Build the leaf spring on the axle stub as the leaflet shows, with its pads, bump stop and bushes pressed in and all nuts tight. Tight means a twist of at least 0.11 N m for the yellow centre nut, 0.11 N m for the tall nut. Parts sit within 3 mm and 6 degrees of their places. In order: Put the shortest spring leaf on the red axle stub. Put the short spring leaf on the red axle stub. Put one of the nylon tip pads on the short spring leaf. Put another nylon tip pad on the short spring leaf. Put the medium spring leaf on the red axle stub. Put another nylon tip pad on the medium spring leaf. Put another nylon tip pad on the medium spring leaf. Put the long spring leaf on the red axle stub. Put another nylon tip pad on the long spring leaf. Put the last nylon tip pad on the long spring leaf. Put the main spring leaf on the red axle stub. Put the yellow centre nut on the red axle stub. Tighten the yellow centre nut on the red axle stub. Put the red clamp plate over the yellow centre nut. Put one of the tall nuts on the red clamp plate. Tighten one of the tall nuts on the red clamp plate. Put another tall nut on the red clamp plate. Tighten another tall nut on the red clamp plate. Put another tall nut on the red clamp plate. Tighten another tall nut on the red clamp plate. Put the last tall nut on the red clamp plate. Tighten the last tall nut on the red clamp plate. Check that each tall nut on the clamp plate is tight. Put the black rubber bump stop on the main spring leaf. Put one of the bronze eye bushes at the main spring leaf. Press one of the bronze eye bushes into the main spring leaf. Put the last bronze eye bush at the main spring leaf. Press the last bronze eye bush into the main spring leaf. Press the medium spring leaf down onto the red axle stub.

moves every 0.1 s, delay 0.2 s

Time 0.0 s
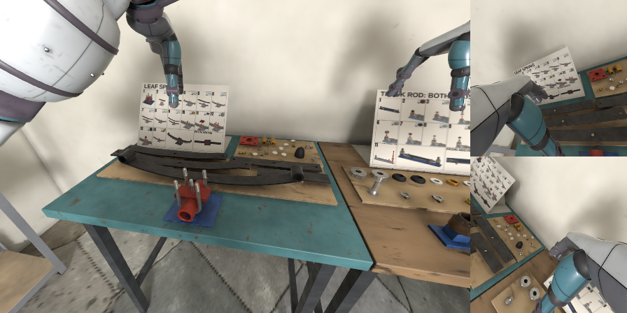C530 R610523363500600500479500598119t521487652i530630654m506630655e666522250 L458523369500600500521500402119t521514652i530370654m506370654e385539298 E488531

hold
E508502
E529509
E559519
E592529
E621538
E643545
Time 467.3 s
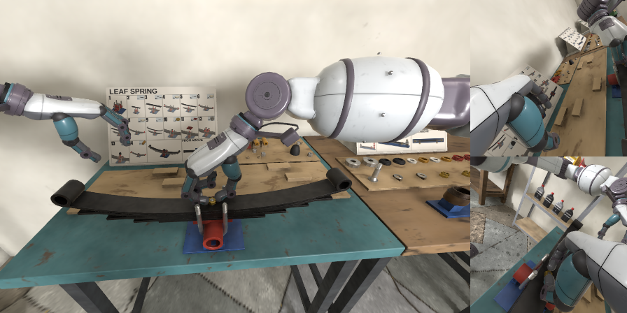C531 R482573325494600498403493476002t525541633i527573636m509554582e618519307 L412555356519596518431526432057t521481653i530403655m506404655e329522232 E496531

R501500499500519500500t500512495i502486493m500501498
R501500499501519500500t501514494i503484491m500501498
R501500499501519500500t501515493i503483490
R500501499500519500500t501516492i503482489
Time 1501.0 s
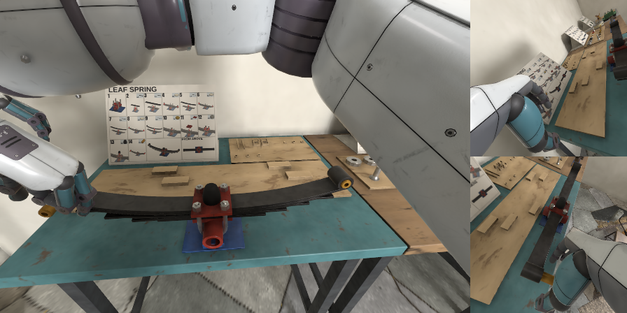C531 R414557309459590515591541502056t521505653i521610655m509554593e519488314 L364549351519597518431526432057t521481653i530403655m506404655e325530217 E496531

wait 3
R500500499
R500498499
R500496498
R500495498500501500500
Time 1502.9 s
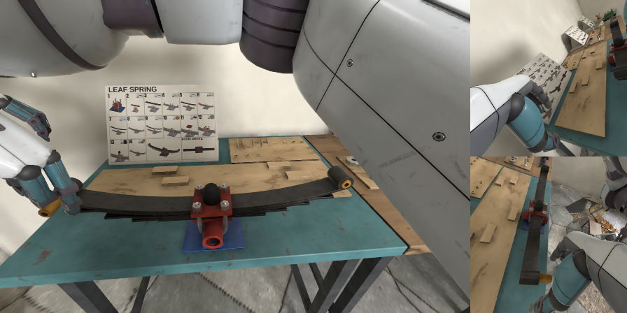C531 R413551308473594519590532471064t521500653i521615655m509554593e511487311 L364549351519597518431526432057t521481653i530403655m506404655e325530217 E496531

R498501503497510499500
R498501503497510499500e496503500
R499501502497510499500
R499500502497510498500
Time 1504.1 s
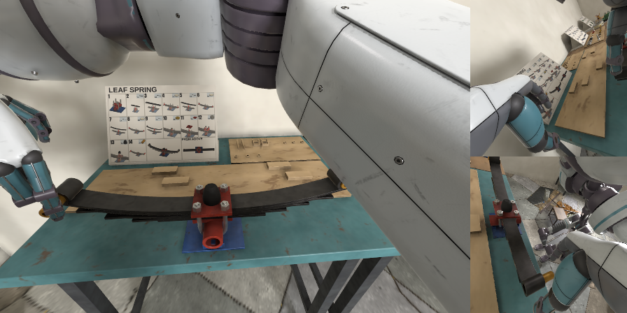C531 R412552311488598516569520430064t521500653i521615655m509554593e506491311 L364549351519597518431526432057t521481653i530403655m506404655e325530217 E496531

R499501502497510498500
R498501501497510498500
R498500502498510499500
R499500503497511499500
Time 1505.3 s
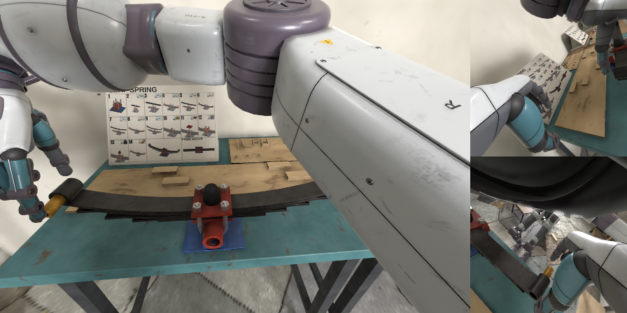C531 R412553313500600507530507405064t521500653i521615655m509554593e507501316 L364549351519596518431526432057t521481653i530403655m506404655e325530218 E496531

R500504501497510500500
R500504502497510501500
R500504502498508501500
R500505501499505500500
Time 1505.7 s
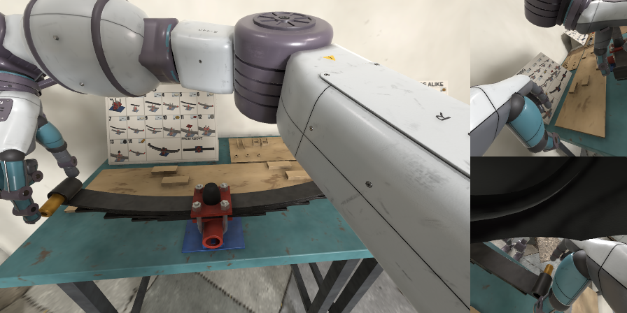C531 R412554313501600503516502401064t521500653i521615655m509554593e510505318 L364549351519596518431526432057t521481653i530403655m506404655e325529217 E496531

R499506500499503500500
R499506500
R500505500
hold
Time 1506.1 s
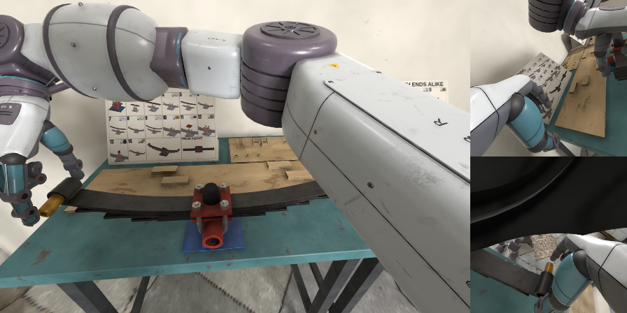C531 R411556314500600500507500400064t521500653i521615655m509554593e512507320 L364549351519597518431526432057t521481653i530403655m506404655e325529217 E496531

hold
hold
R500500501t500503500i500497500
R500500502t500507500i500493500
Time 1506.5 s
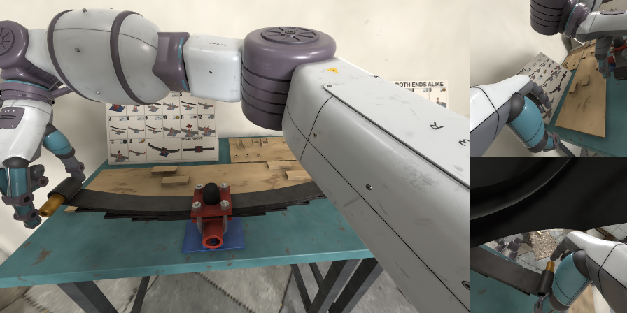C531 R411557314500600500506500400064t521500653i521615655m509554593e512508320 L364549351519597518431526432057t521481653i530403655m506404655e325529217 E496531

R500500502t500510500i500491500
R500500502t500501500i500499500
R500500503t501508500i501492500m500500499
R501500503t501518500i502482500m500499496
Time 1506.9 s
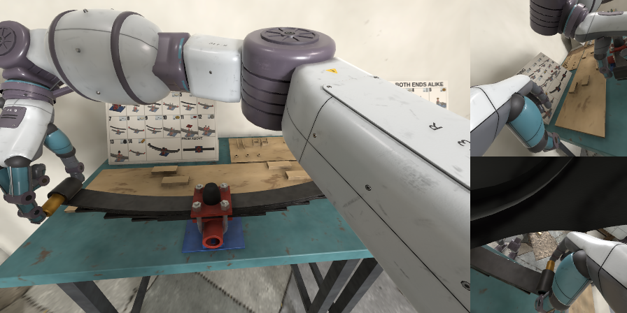C531 R412557314500600500506500400053t521508653i521608655m509554593e512508320 L364549351519597518431526432057t521481653i530403655m506404655e325529217 E496531

R501500503t502530497i503470497
R500500503t502529496i503472496m500500496
R500499502t499490500i498511500m500501503
R500499502t499487500
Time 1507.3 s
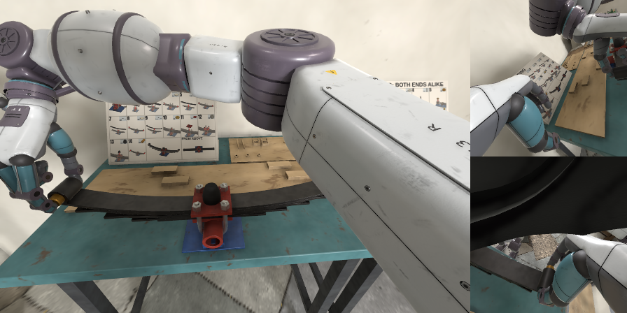C531 R412557316500600500506500400029t522523653i523591654m509554589e512508320 L364549351519597518431526432057t521481653i530403655m506404655e325529217 E496531

Rt499484500m500500504
Rt500494500i500505500
Rt500501500
hold
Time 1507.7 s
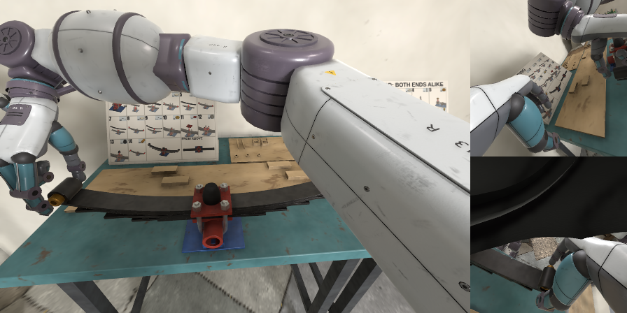C531 R412557316500600500506500400047t521510653i521602654m509554592e512509320 L364549351519597518431526432057t521481653i530403655m506404655e325529217 E496531

hold
R500500501
R500500502
R500500502
R500500502
R500500502
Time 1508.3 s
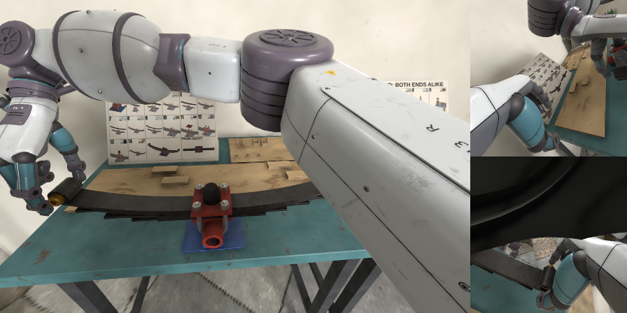C531 R412557317500600500506500400045t521513653i522603655m509554593e512509320 L364549351519597518431526432057t521481653i530403655m506404655e325529217 E496531

R500500502
hold
hold
hold
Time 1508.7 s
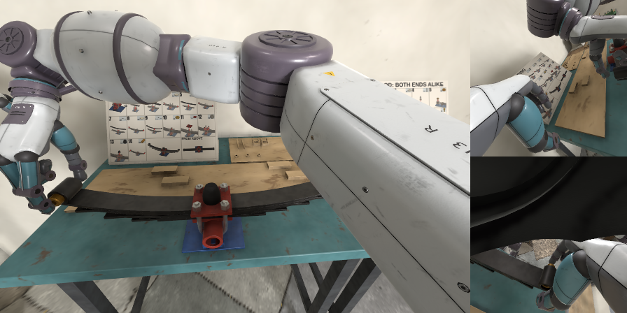C531 R412557318500600500506500400045t521513653i522603655m509554593e512509320 L364549351519597518431526432057t521481653i530403655m506404655e325529217 E496531

R500500501
R500499502
R500499502
R499499502
R499500502
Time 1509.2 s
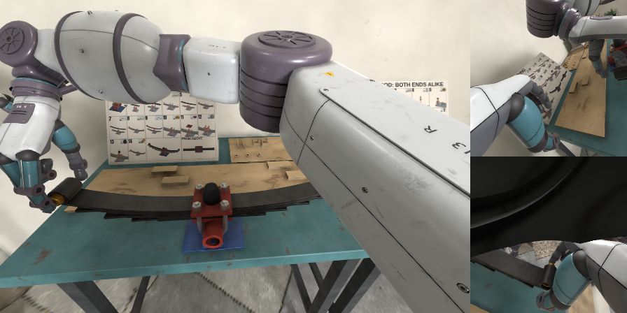C531 R412557318500600500507500400045t521513653i522603655m509554593e512509320 L364549351519597518431526432057t521481653i530403655m506404655e325529217 E496531

Re499497499
R500501501
hold
hold
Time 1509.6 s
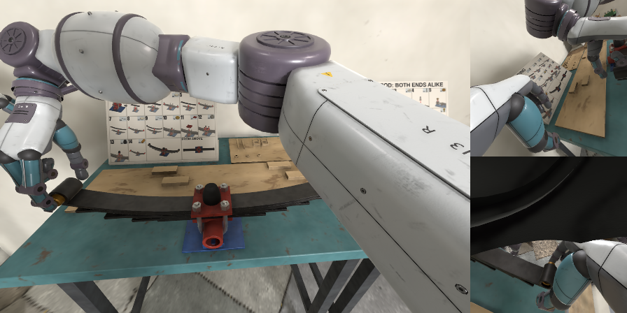C531 R411557319500600500507500400045t521513653i522603655m509554593e511509320 L364549351519596518431526432057t521481653i530403655m506404655e325530217 E496531

hold
hold
R500500501
hold
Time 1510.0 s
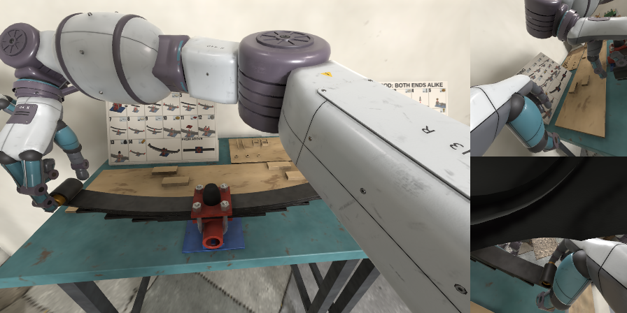C531 R411558319500600500507500400045t521513653i522603655m509554593e511509320 L364549351519597518431526432057t521481653i530403655m506404655e325530217 E496531

R500500501
hold
R499500501
hold
hold
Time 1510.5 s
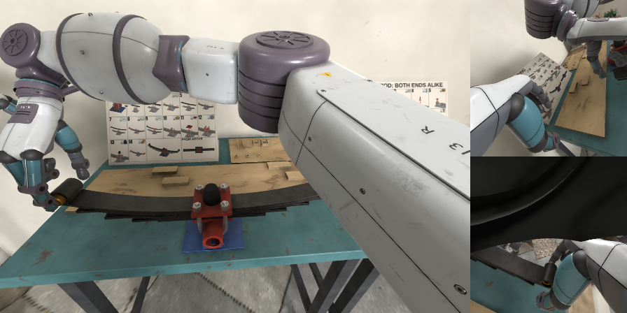C531 R411558320500600500506500400045t521513653i521603655m509554593e511509320 L364549351519597518431526432057t521481653i530403655m506404655e325530217 E496531

hold
R500500501
R500500502
R500500502
R500500502
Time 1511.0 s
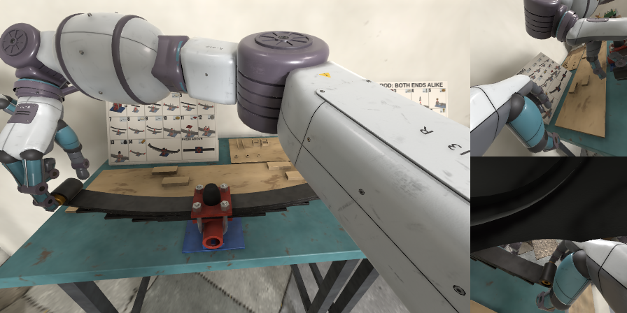C531 R411558320500600500507500400045t521513653i522603655m509554593e511509320 L364549351519597518431526432057t521481653i530403655m506404655e325530217 E496531

hold
hold
hold
R500500501
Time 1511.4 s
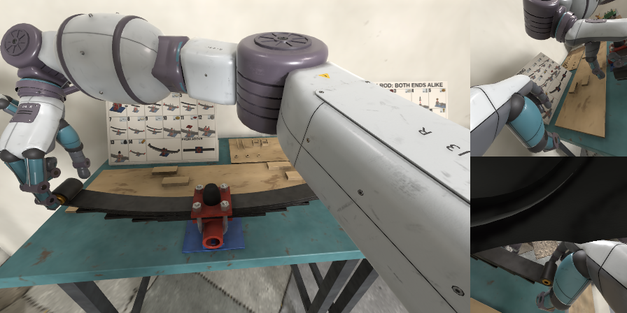C531 R411558321500600500507500400045t521513653i522603655m509554593e510509320 L364549351519597518431526432057t521481653i530403655m506404655e325530217 E496531

hold
R500500502
hold
hold
hold
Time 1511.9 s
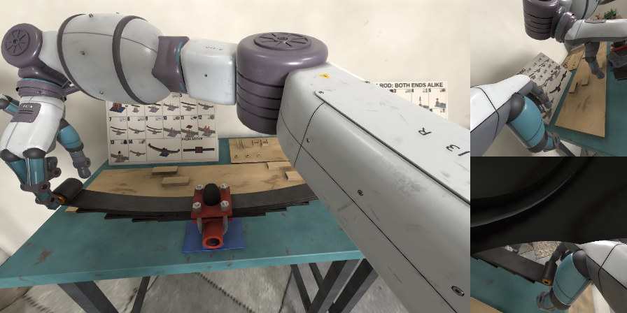C531 R411558321500600500507500400045t521513653i522603655m509554593e510510320 L364549351519597518431526432057t521481653i530403655m506404655e325530217 E496531

R500500501
hold
R500500502
hold
hold
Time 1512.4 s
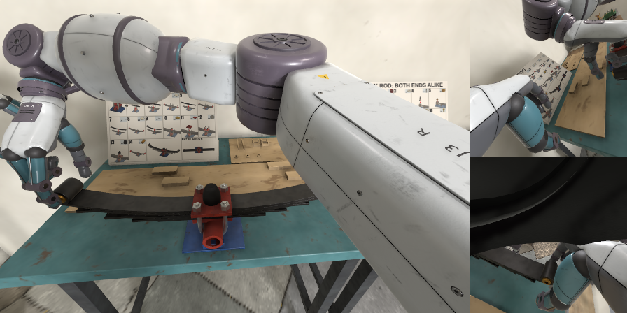C531 R411558322500600500506500400045t521513653i522603655m509554593e510510320 L364549351519597518431526432057t521481653i530403655m506404655e325530217 E496531

hold
R499499499503500500500
R499498498506500501500
R500496497510500501500e507482497
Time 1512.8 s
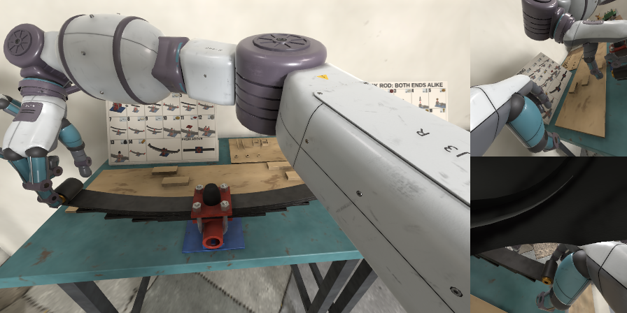C531 R411558322500600500506500400045t521513653i522603655m509554593e510510320 L364549351519597518431526432057t521481653i530403655m506404655e325530217 E496531

R501495497513500501500
R501495496514500501500
R501496496514500501500
R501497497511500501500e507493500
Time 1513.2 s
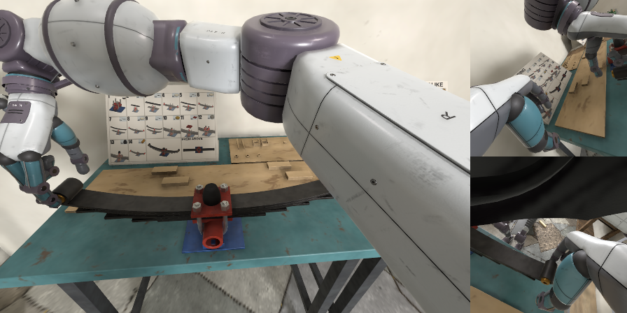C531 R411556321499599513507514401045t521513653i522603655m509554593e512503318 L364549351519596518431526432057t521481653i530403655m506404655e325530217 E496531

R501498498508500501500
R500500500
R500500501
R500500501500500500500
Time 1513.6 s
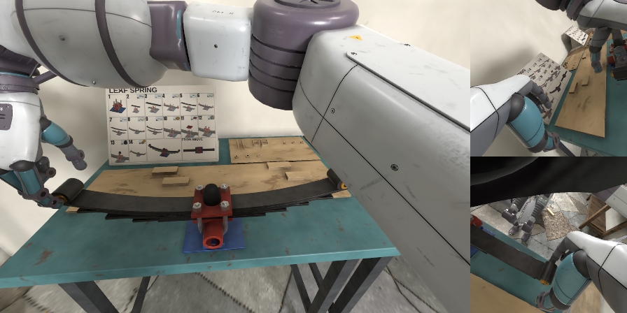C531 R411555321498595530506530405045t521513653i522603655m509554593e515499318 L364550351519596519431526432057t521481653i530403655m506404655e325530218 E496531

hold
hold
R500500502
R499500503
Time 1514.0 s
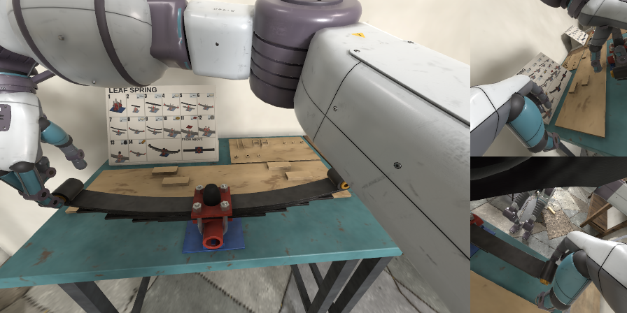C531 R411555321498595531506531405045t521513653i522603655m509554593e515499318 L364550351519597518431526432057t521481653i530403655m506404655e325530218 E496531

R499500503
R500499502
hold
hold
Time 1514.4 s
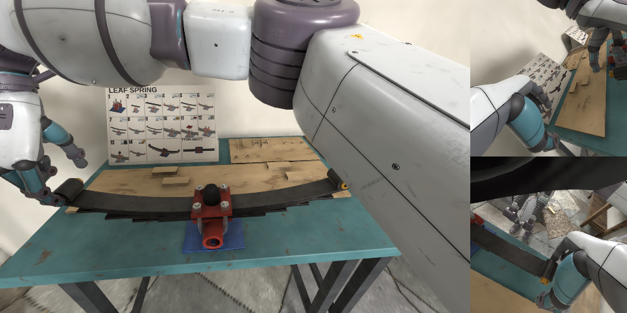C531 R411555322498595531506531405045t521513653i522603655m509554593e515499318 L364550351519597518431526432057t521481653i530403655m506404655e325530217 E496531

hold
R499500501
hold
R500501501
R500501502
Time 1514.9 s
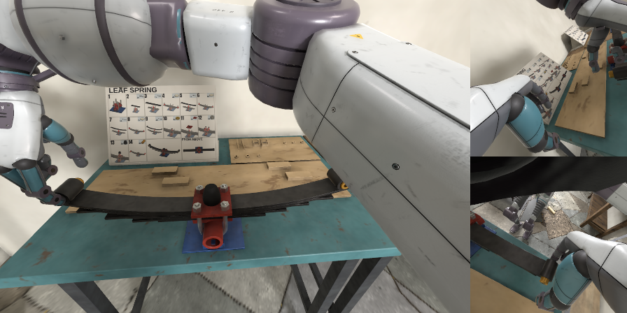C531 R411555323498595531506531405045t521513653i522603655m509554593e515499318 L364550351519597518431526432057t521481653i530403655m506404655e325530218 E496531

hold
hold
R500500501
hold
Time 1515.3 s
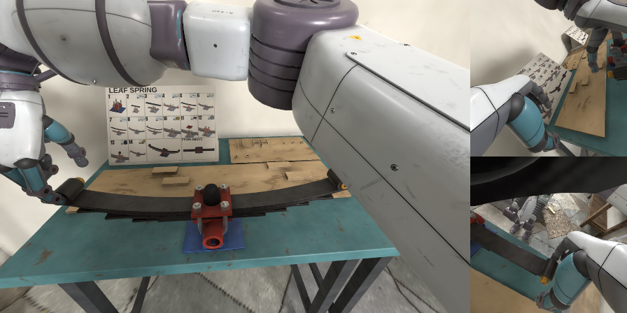C531 R411555323498595531506531405046t521513653i521604654m509554593e515500318 L364550351519597518431526432057t521481653i530403655m506404655e325530218 E496531

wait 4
R500501501i500498500
hold
hold
hold
R500500498
R500499495
R501496493500501500500
R501493492500503500500i500501500
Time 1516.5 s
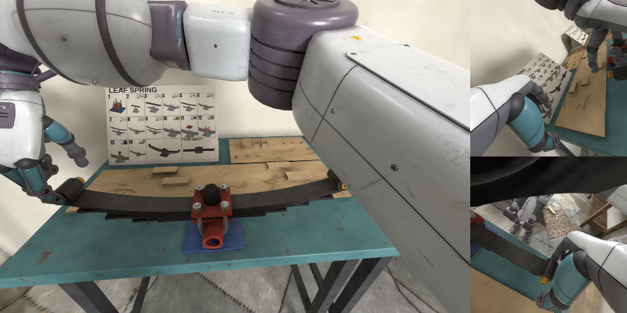C531 R411555323498595531506531405045t521513653i521603654m509554593e515500318 L364550351519597518431526432057t521481653i530403655m506404655e325530217 E496531

R501487494499505500500
R500483497497508500500
R499483500497510500500
R499488501497510500500
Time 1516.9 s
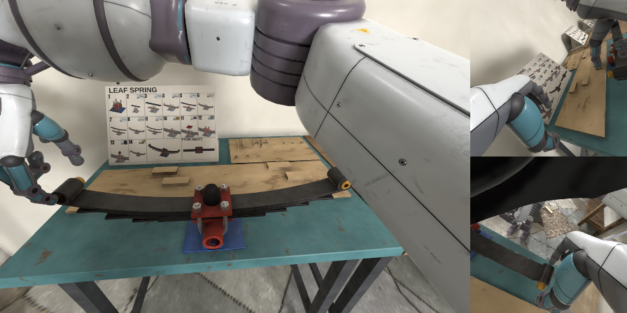C531 R412551320499595530501530405045t521513653i521603654m509554593e516498318 L364550351519596518431526432057t521481653i530403655m506404655e325530218 E496531

R499494500497510500500e504496499
R499498501498510501500
R500500501498511501500
R500499501498511501500
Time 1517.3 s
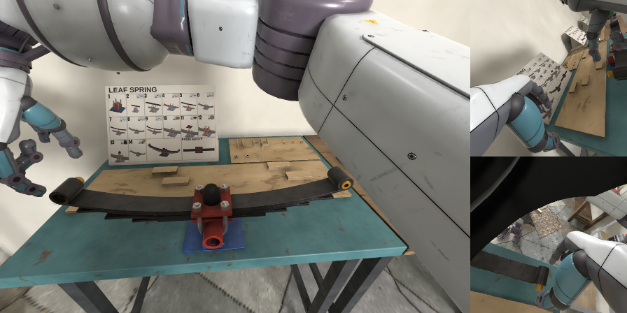C531 R411547320504597526487526404045t521513653i521603654m509554593e517496317 L364549351519597518431526432057t521481653i530403655m506404655e325529217 E496531

R499500501498510501500
R498500501498510501500
R499500502497510501500e506499501
R499499502497510501500
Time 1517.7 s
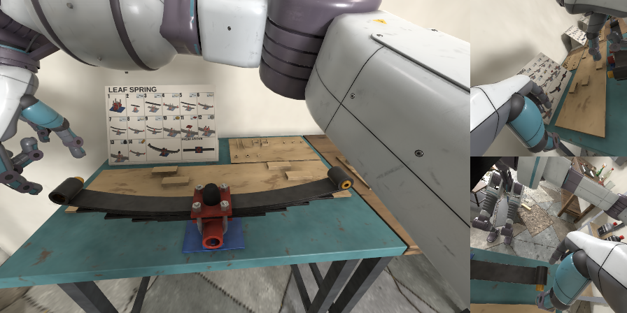C531 R411546320506597522472523407045t521513653i521603654m509554593e519496318 L364549351519597518431526432057t521481653i530403655m506404655e325530217 E496531

R500499503498510501500
R500499503498510501500
R500500502498510501500
R499500502498510501500e508506505
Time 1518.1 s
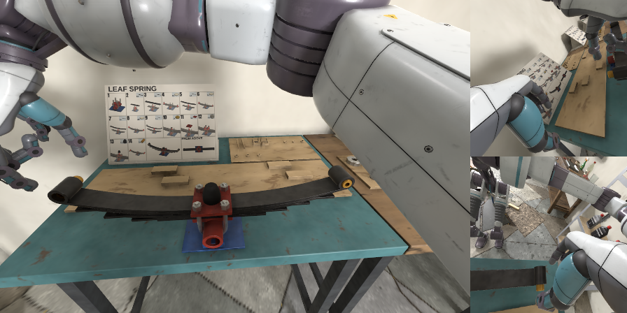C531 R411545321508598518458520412045t521513653i521603654m509554593e522495318 L364549351519596518431526432057t521481653i530403655m506404655e325529217 E496531

R500500502498510501500e508512507
R500499502497511501500
R500501502497511501500
R500499502498510501500
